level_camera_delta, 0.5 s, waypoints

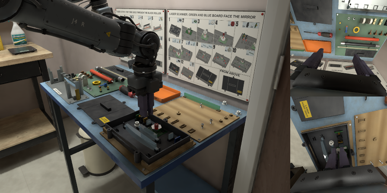R -8 321 595, 0 100 0, 79 0 61, 12. L -164 150 957, 16 98 10, -53 0 85, 94. Base. Camera 385, -1 41 91, 100 3 0

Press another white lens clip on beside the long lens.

R427514508500500500488 L500500500
